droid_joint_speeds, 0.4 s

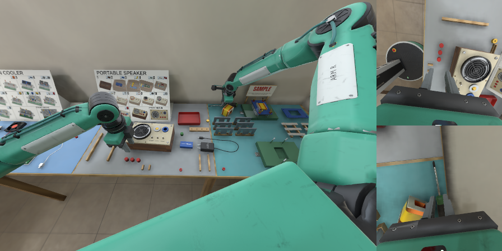R joints -59 139 17 87 100 -29 145, 684 -482 53, 35 -13 -93, 88 -29 37, 20. L joints 75 35 -75 119 82 -102 147, 478 107 140, 0 1 -100, 91 -42 0, 30. Torso joints 604. Base. Head -20 49. Camera 129 -28 590, 62 -23 -75, -34 -94 0

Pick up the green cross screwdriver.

[-0.08, 0.01, 0.08, -0.05, -0.05, -0.02, 0.06, 0.81, 0.00, 0.00, 0.00, 0.00, 0.00, 0.00, 0.00, 0.73, 0.000, 0.000, 0.000, 0.000, 0.00, 0.00]
